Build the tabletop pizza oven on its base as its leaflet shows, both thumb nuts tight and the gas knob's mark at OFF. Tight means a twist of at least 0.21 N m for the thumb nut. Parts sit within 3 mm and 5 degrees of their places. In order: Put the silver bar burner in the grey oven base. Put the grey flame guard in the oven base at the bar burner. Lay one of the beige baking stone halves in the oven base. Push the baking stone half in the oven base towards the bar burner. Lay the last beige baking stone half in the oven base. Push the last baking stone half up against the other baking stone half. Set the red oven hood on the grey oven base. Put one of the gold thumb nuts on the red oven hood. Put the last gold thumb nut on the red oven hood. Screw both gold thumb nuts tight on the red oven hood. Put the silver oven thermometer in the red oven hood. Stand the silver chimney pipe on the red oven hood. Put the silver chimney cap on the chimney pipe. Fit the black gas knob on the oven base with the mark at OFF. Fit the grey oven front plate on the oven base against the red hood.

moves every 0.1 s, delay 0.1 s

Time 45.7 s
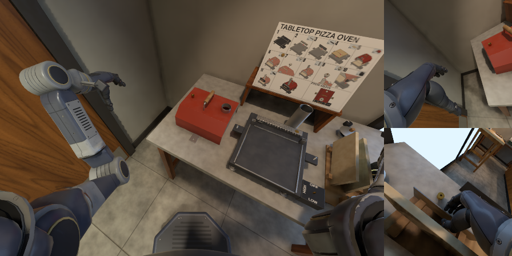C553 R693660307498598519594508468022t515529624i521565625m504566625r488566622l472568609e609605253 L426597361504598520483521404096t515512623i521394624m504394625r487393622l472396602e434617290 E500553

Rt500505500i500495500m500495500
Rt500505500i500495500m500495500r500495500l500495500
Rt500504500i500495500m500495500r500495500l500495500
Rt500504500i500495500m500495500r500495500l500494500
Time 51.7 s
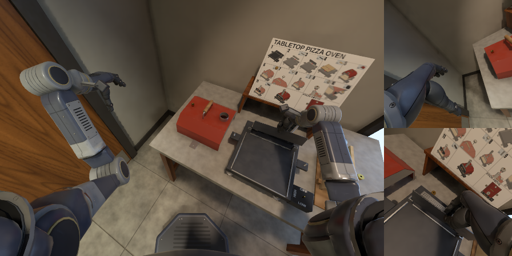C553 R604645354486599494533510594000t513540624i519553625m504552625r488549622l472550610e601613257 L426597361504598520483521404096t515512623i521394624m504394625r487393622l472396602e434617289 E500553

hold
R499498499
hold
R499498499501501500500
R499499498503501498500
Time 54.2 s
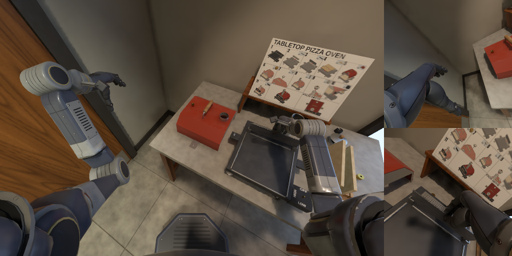C553 R602651355494599508537495593000t514540624i519553625m504552625r488549622l472550610e593621250 L426597361504598520483521404096t515512623i521394624m504394625r487393622l472396602e434617290 E500553

R497504500501499502500e499501499
R497505500501500502500e498502500
R498504500501500502500e498501499
R498504499502500502500e498501498
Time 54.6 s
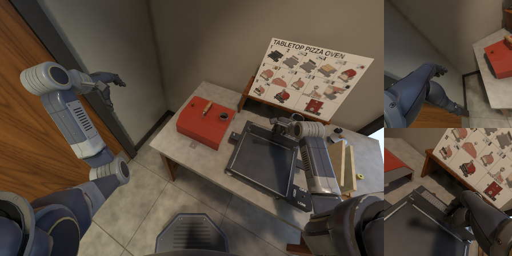C553 R602654355491599509537494593000t513540624i519553625m504552625r488549622l472550610e592621249 L426597361504598520483521404096t515512623i521394624m504394625r487393622l472396602e434617290 E500553

R500503498502500502500t505527487 L498500499
R500503498501500502500
R500504498
R500504498
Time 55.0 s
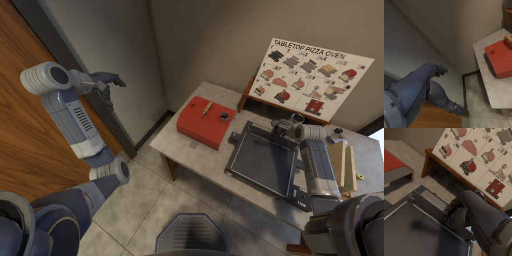C553 R603656354489599511537494593000t514540624i519553625m504552625r488549622l472550610e591622248 L426598361504598520483521404096t515512623i521394624m504394625r487393622l472396602e434617290 E500553

R500503499
R500503499
R500503499500500500500
hold
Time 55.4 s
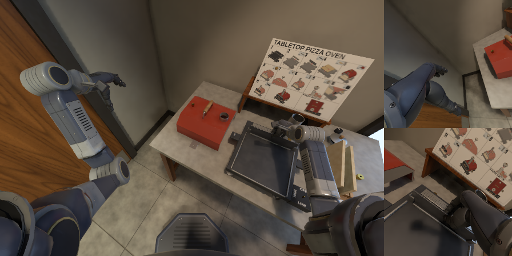C553 R603656355489599512537493593000t514541624i519553625m504552625r488549622l472550610e591622248 L426598361504598520483521404096t515512623i521394624m504394625r487393622l472396602e434617290 E500553

hold
R500499499500500500500
hold
hold
hold
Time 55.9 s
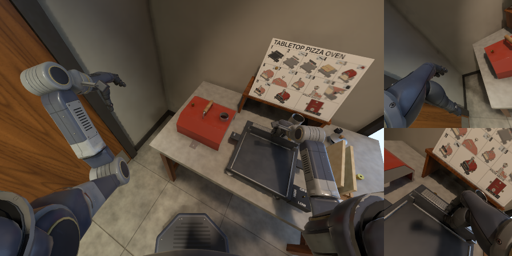C553 R603656354489599512536493593000t514541624i519553625m504552625r488549622l472550610e591622248 L426598361504598520483521404096t515512623i521394624m504394625r487393622l472396602e434617290 E500553

hold
R500498499
hold
hold
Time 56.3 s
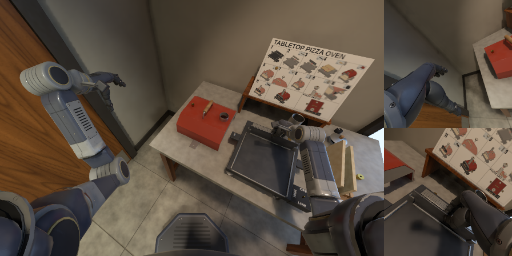C553 R603656354489599511537493593000t514541624i519553625m504552625r488549622l472550610e591622248 L426598361504598520483521404096t515512623i521394624m504394625r487393622l472396602e434617290 E500553

hold
R499499499t503519492i501486494m500498499r500497498
Rt501506498i500496499m500499500r500499500
Rt500499500i499501500m500501500r500501500l500501500
Rt499498500i499502500m500503500r500502500l500503500
Rt499497500i499503500m500504500r500504500l500504500
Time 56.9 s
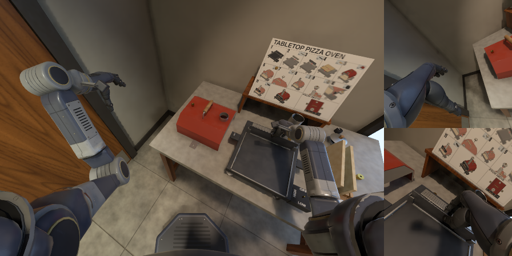C553 R603656354489599512537493593002t514538624i520556626m504554625r487551622l472552610e591622248 L426598361504598520483521404096t515512623i521394624m504394625r487393622l472396602e434617290 E500553

Rt500496500i499505500m500506500r500505500l500505500
Rt500487500i500513500m500511500r500517500l500517500
Rt501486500i501514500m500511500l500519500
Rm500511500r501510499
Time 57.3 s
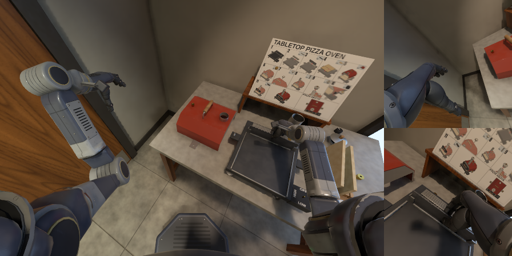C553 R603656354489599512537493593023t515527624i519567626m504564625r487565622l472567610e591622248 L426598361504598520483521404096t515512623i521394624m504394625r487393622l472396602e434617290 E500553

Ri501505500m500507500r500507500l501507499
hold
Rl500501500
R500497499
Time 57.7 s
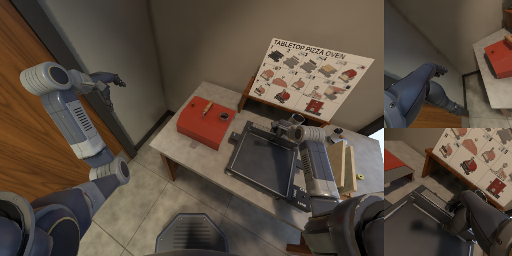C553 R603656354489599512537493593034t515522624i520572626m504571625r487572622l473574609e591622248 L426598361504598520483521404096t515512623i521394624m504394625r487393622l472396602e434617290 E500553

R502488499
R505477498500502501500
R511471493499507501500
R517470488498513501500
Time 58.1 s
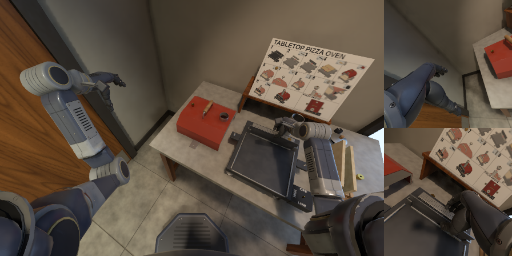C553 R606648353489599512541494591034t515522624i520572626m504571625r487572622l472574609e593621248 L426598361504598520483521404096t515512623i521394624m504394625r487393622l472396602e434617290 E500553

R524476484498516501500
R530484482498518501500e508495498
R534490481497518501500
R535494480497518501500
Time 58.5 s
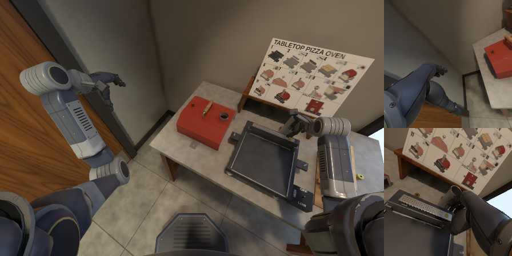C553 R618640346490599511564498577034t515522624i520572626m504571625r487572622l472574609e596619247 L426597361504598520483521404096t515512623i521394624m504394625r487393622l472396602e434617290 E500553

R535497480497518501500
R534499481498518501500
R533500481498518501500
R533501481497518501500e507494500
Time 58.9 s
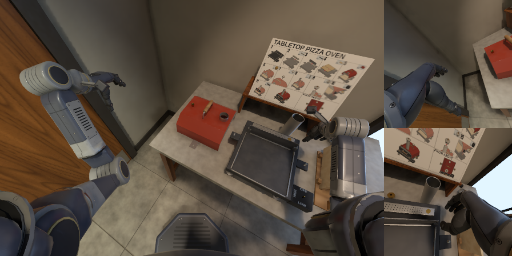C553 R634640338491599510583502556034t515522624i520572626m504571625r487572622l472574609e597618247 L426597361504598520483521404096t515512623i521394624m504394625r487393622l472396602e434617290 E500553

R533502481497518500500e508493501
R534502480498519500500e507494502
R534501481498519501500
R535500481497518501500
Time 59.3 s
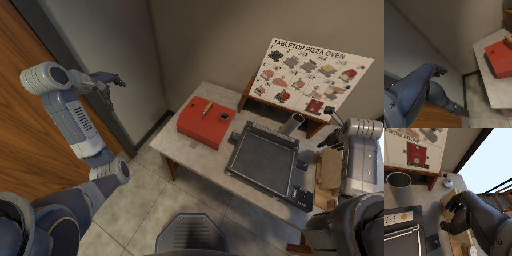C553 R649641330492599509595505530034t515522624i520572626m504571625r487572622l472574609e600615248 L426597361504598520483521404096t515512623i521394624m504394625r487393622l472396602e434617290 E500553

R534501482497518501500
R533503482498518500500
R534505482498518500500
R534507481498518501500e512487508
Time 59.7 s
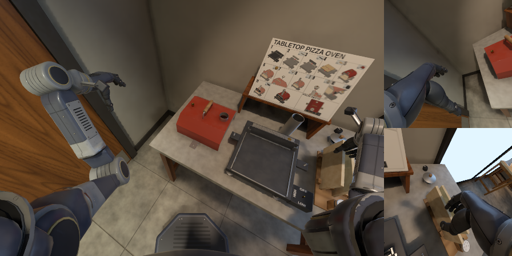C553 R665643322493599507600507503034t515522624i520572626m504571625r487572622l472574609e604611251 L426597361504598520483521404096t515512623i521394624m504394625r487393622l472396602e434617290 E500553

R534508481498518501500e512485509
R532511482498518500500e510485512
R526514485498517500500e508487514
R520516487498515500500
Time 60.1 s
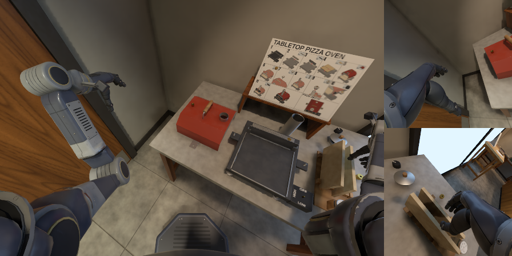C553 R679648315493600506597509475034t515522624i520572626m504571625r487572622l472574609e609605255 L426598361504598520483521404096t515512623i521394624m504394625r487393622l472396602e434617290 E500553

R513516491498511500500
R507514494499508500500
R503507497499505500500
R500501498
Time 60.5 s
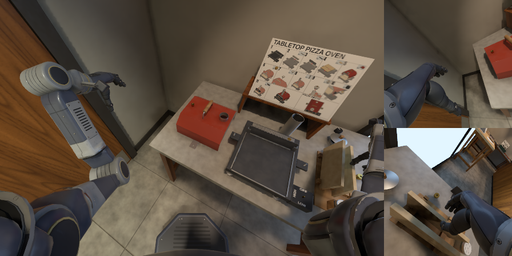C553 R684654312492600505592509462034t515522624i520572626m504571625r487572622l472574609e610602260 L426598361504598520483521404096t515512623i521394624m504394625r487393622l472396602e434617290 E500553

R499499499500500499500
hold
R498501500
R497510501
